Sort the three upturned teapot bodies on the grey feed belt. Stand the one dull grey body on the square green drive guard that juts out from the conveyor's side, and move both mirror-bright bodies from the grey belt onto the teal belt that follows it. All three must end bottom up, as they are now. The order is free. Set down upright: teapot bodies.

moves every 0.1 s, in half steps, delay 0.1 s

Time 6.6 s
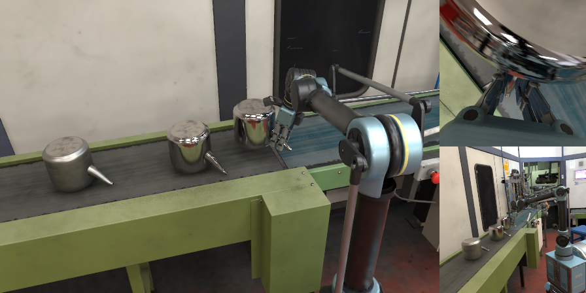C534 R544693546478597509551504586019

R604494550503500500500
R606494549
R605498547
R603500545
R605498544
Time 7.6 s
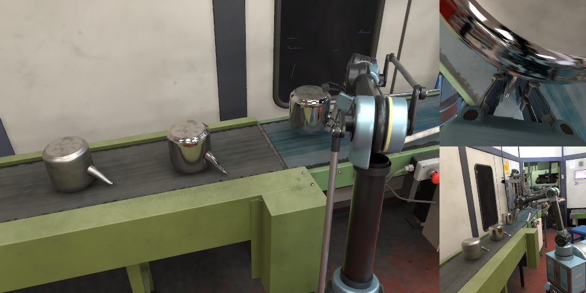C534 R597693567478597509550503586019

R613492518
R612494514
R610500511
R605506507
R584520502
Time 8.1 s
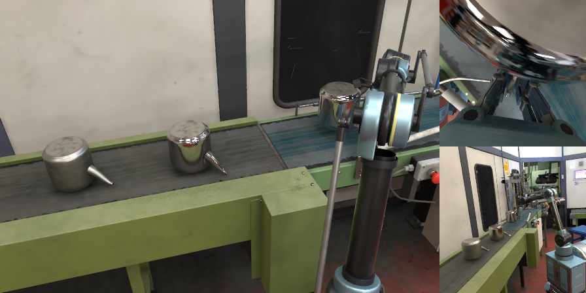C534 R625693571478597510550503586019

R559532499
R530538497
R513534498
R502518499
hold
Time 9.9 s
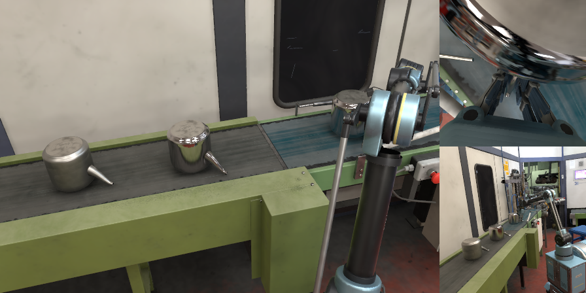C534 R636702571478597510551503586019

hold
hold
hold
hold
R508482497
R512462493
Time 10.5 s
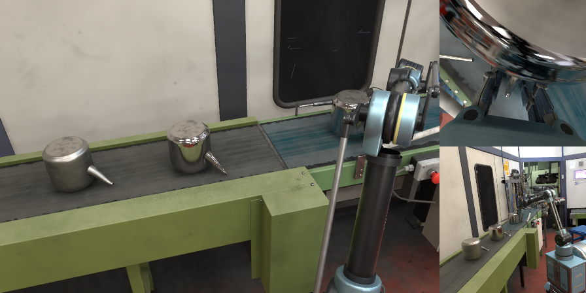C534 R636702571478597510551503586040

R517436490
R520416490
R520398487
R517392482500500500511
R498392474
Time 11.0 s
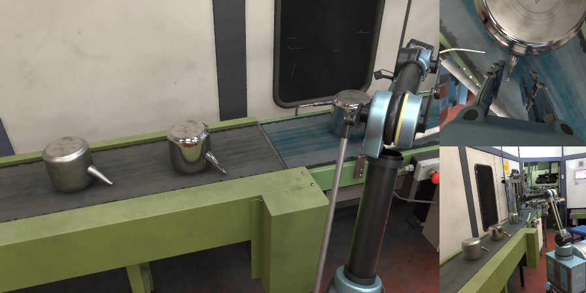C534 R640682569478597509551503586040

R475402466501500502524
R443422460
R416446458500500500519
R395472459
R389490461
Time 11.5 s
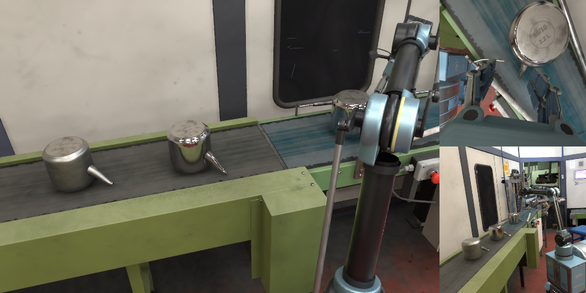C534 R627662560479597509551503586079

R387498462
R385500463
R385502466501498502500
R385504466
R387504465
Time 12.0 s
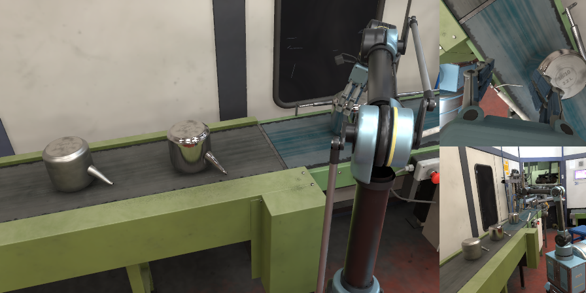C534 R597662552479597510550502587080

R385502463
R387500465
R387500465
R391502467
R392502465
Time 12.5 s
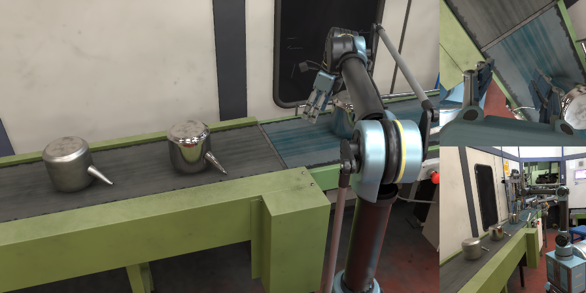C534 R567663543479597510550502587080

R391502467
R388502466
R388502466
R387502465500498503500
R385502466
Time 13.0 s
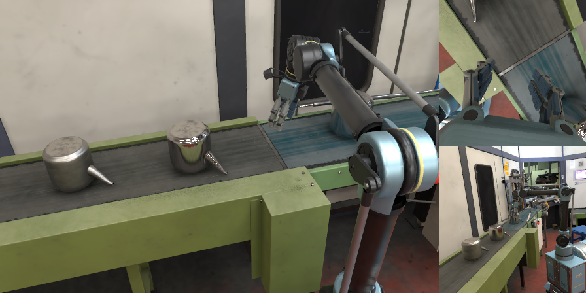C534 R539664535479597510550502587080

R382502465
R381502464
R384502461
R391504464
R399504468
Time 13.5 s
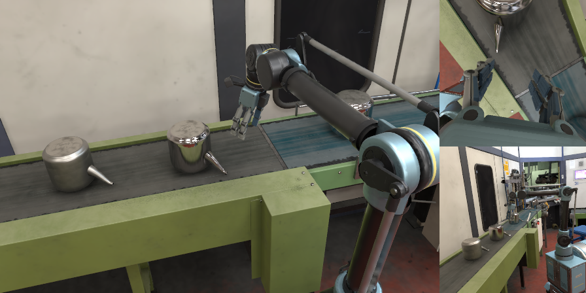C534 R509665526479597510550502587080

R419504475
R444502482
R471500491
hold
hold
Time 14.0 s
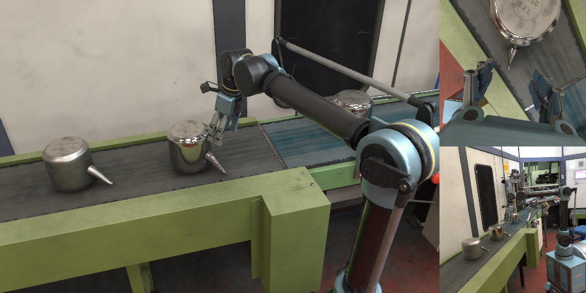C534 R493666522479597510549502587080

hold
hold
hold
R504494499
hold
hold
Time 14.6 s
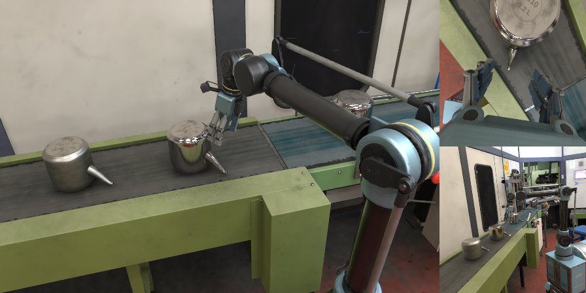C534 R493666522478597509549503587080

hold
R496514501
R490532503500500500489
R485554506500502500500
R482570509500504500476
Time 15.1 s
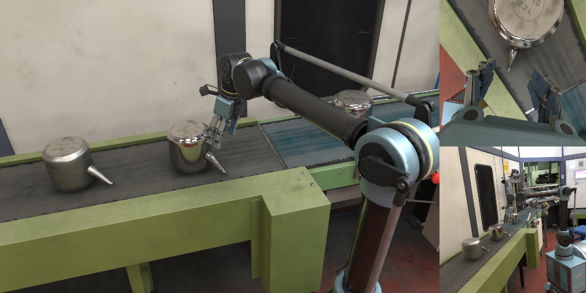C534 R492671522478597510550503587071

R477582512
R475586513500502500490
R480582513
R483572510
R488554507
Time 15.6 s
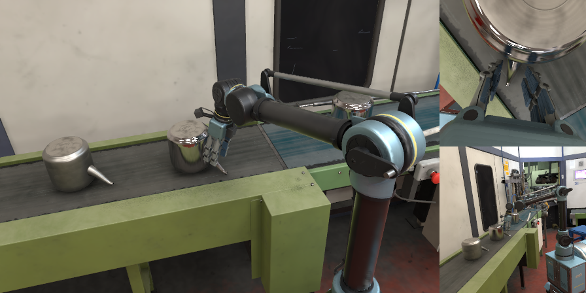C534 R486692526479597510551502586049

R491540504498500501490
R494526502
R495520504500502500489
R495516506
R495508506502502499469
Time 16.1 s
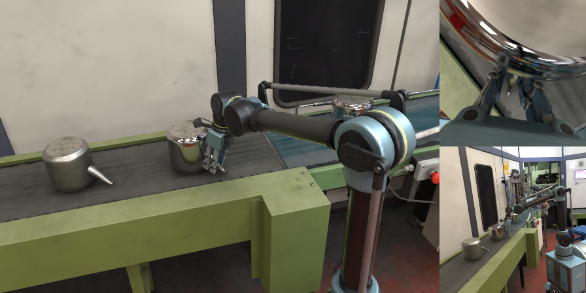C534 R484701526478597509551504586030

hold
hold
hold
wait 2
R500492500
R500482500
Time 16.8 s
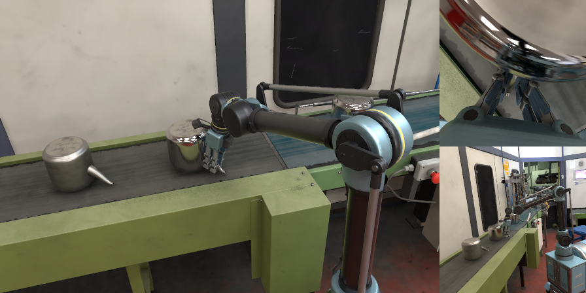C534 R483701527478597510552503585020

R500468500
R502460499
R503458498
R503464498
R504478499
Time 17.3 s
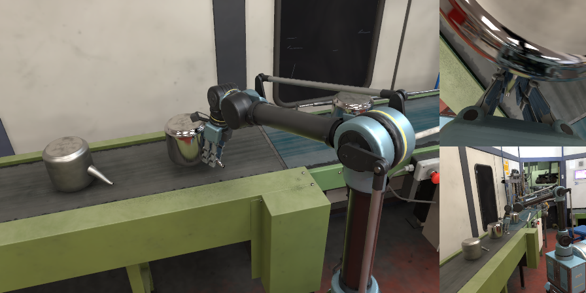C534 R483694527479597509552503585020

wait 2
R502494499
hold
R502494499502498503500
R510496500
R526496505502500503500
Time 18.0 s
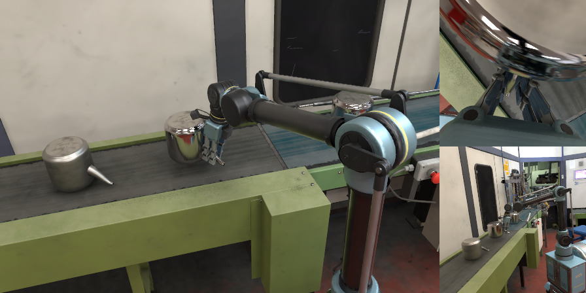C534 R483693527479597509552503586020

R547496513
R566494518
R582494524
R597494527
R609496529
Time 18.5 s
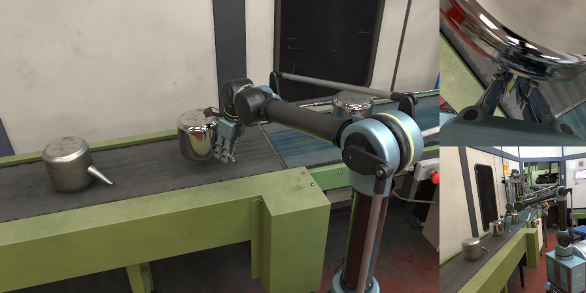C534 R495693531478597510551503586020

R611494529
R610494528
R609496529
R608498532
R608498532
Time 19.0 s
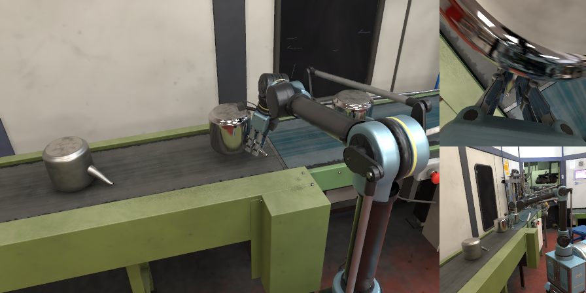C534 R523692538478597510551503586020

R610496531
R608494532
R607494533
R608496532
R611498532
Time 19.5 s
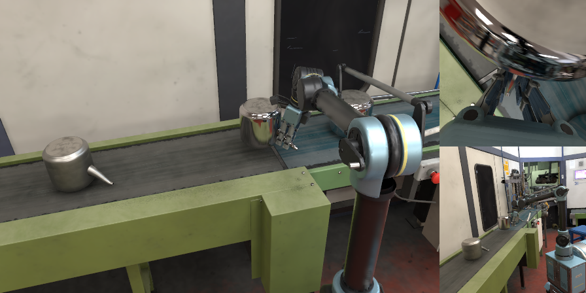C534 R550692546478597510551503586020

R612498534
R605500531
R599504529
R584516522
R566530516
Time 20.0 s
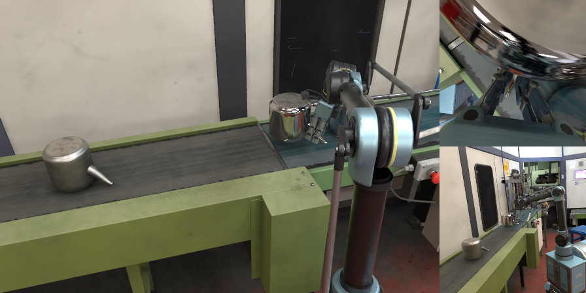C534 R577693554478597510551503586020

R542538509
R521536505
R507524500
hold
hold
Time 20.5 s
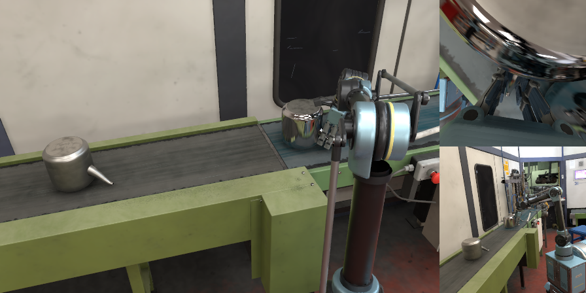C534 R586702556478597510552503586020

R502500499
hold
R502496499501500502500
hold
hold
hold
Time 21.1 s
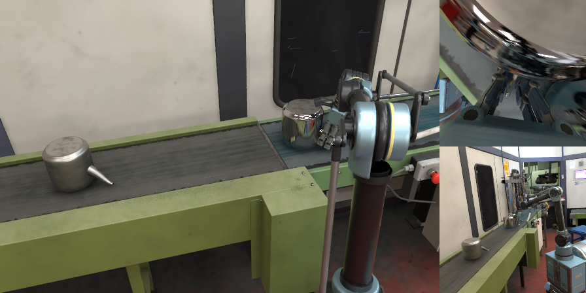C534 R586701556478597510552503585020

R502496499
hold
hold
hold
R502498499500500500520
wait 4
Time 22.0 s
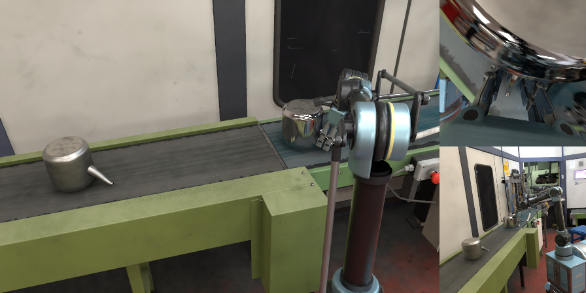C534 R586701556478597510552503585040

hold
R505482496
R510462493
R516436488
R519416486
R520398483
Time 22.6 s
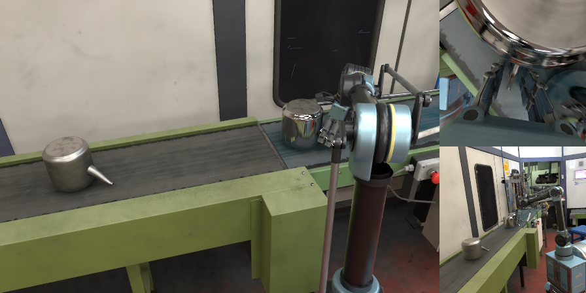C534 R588694555478597510552503585040

R516392481500498500510
R499392478
R474400475500496500520
R440422472500496500500
R414446474500496500520
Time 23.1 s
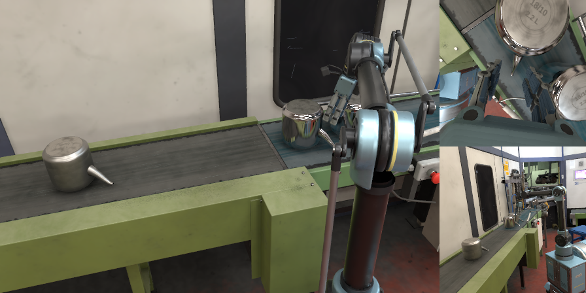C534 R588668550478597510551503586060

R397470475500494500500
R391486477498494501500
R387498475500494503500
R385500476501494502500
R387502475501494502500
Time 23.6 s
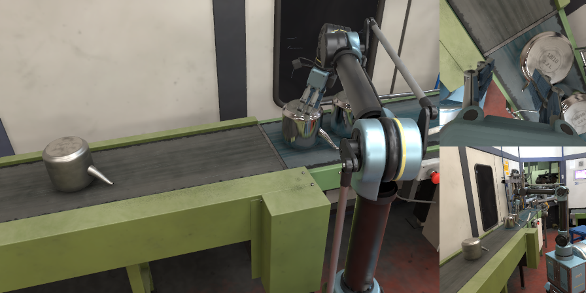C534 R562661544479597508547503588080

R387504475500494503500
R387504475500494503500
R385504476500494503500
R384504474500494503500
R385502476500494503500
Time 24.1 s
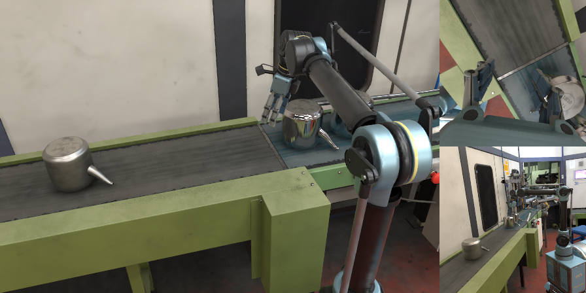C534 R533662538479597507543502590080

R385500476500494503500
R385500479500494503500
R385502479500494503500
R386504477500494503500
R385504476501494502500
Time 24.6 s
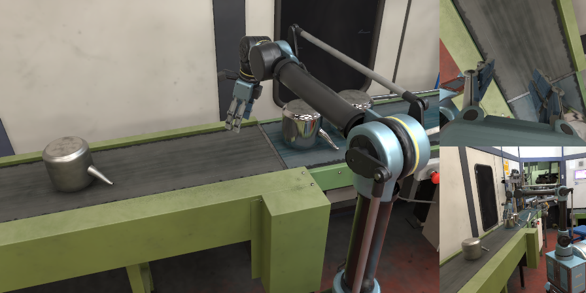C534 R503663533478597506538503592080

R383502473501494502500
R384500471500494503500
R385500473500494503500
R385500473500494503500
R384502474500494503500
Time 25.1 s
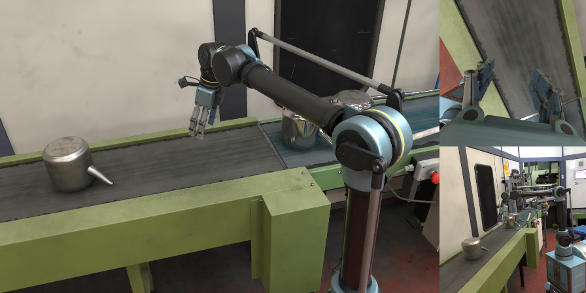C534 R474663527478597506534502594080

R384500474500494503500
R382500475500494503500
R382502475500494503500
R384504474500494503500
R384504474500494503500
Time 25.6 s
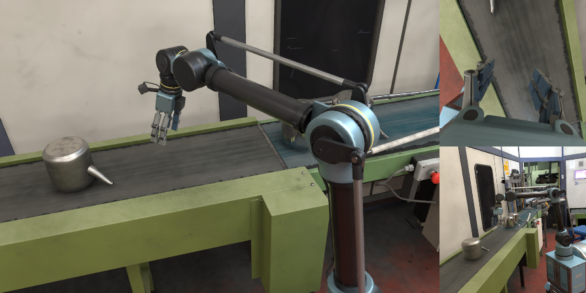C534 R444664521477597504529503596080

R383502477500494503500
R383502477498494501500
R385502476500494500500
R387504475501496502500
R394504474
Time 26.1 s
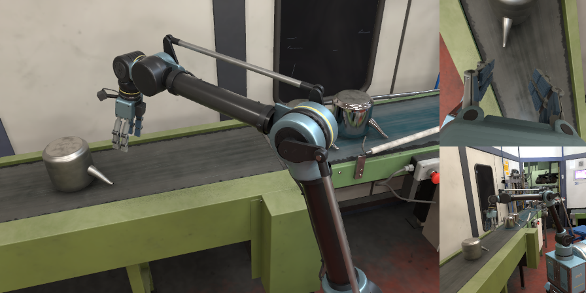C534 R415665515478597503524503597080

R417504479500498503500
R445502486
R472498493
hold
hold
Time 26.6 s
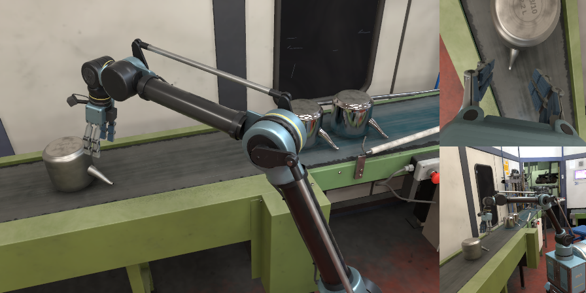C534 R396666511477597503523503597080

hold
R498514501
R492532503500500500489
R485556506
R482570506500500500473
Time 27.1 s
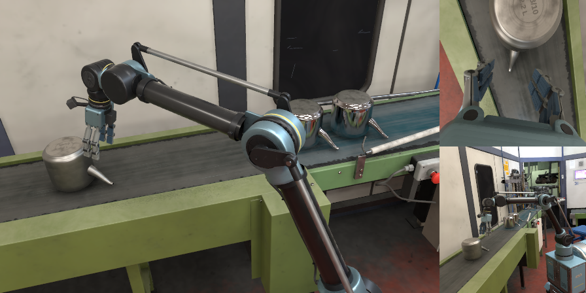C534 R395669512477597503523503597079

R479584508
R478588511501498502491
R479582508
R482570506500500500500
R484554502
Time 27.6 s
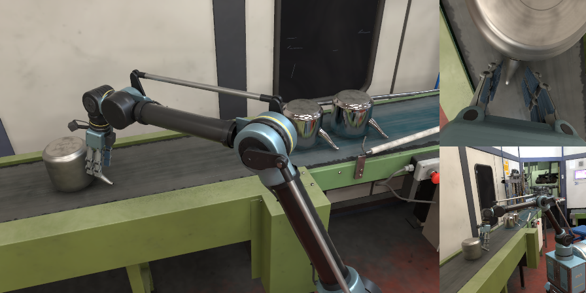C534 R390690514476597503522503597048

R488542501500500500490
R494526499
R496520501500500500489
R494510502
hold
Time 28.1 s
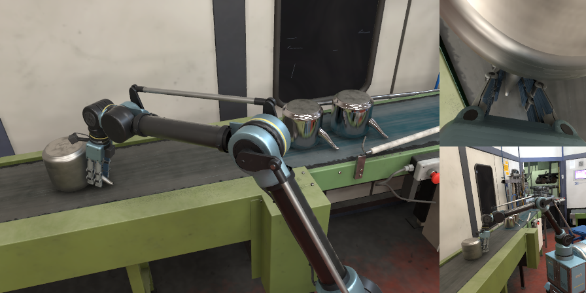C534 R387700514476597502522503598031

R494504502502502499470
R498502501
hold
R500498500500500500500
hold
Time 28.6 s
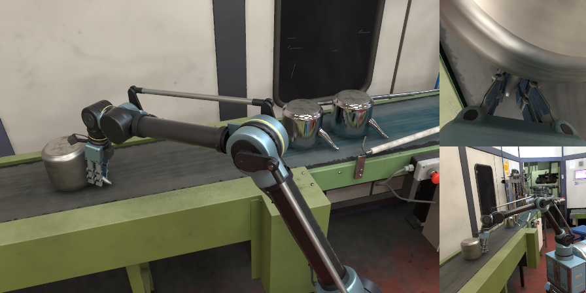C534 R386701515476597502522503597020

hold
R500492500
R500482500
R499468498
R500458497
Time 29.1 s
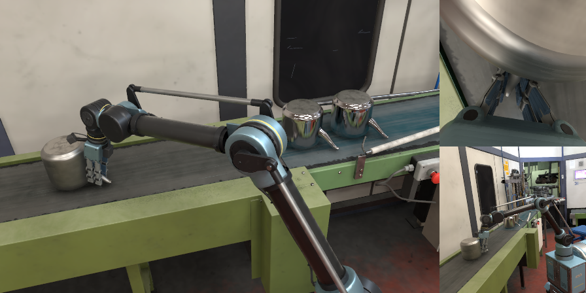C534 R386700515477597502522503597020

R503456498
R503462498
R502476499
hold
hold
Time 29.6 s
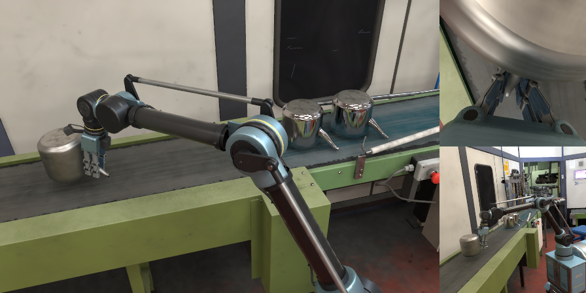C534 R386693515477597502522503597020

hold
R519492496501500504500
R540490493
R567484490
R586482488
R606480486
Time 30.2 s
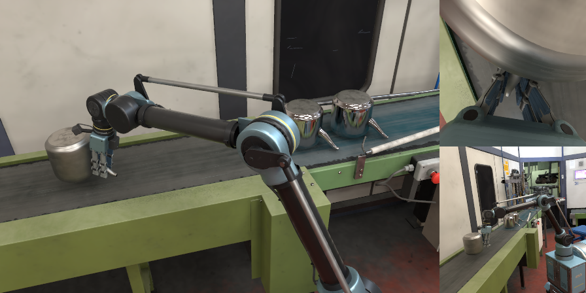C534 R395692513476597502522503597020

R614482483
R617482480
R617484480
R618486482
R621488485
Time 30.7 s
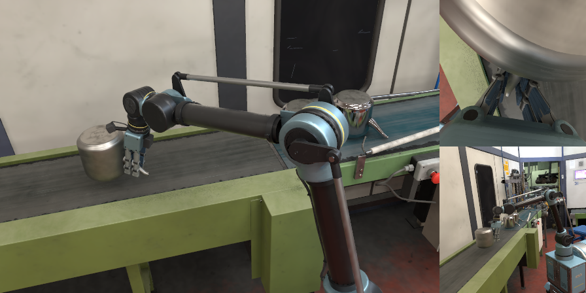C534 R424689509476597502522503597020

R621490485
R620494483
R617496483
R614498483
R615496484
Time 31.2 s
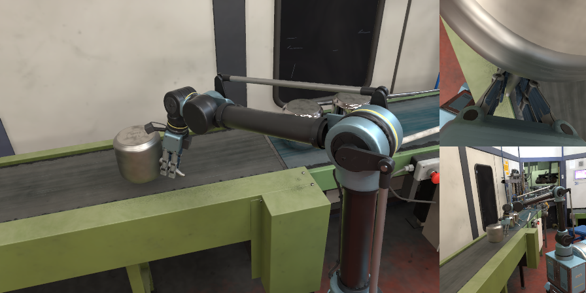C534 R453688505476597502522503597020

R616494486
R618494485
R618496485
R618496485
R619494486
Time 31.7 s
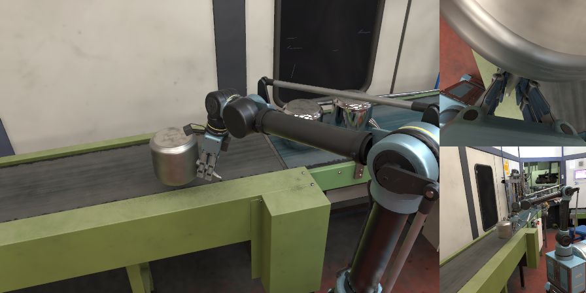C534 R483689500476597502522503597020

R619496486
R619496486
R619496486
R619496486
R618494485
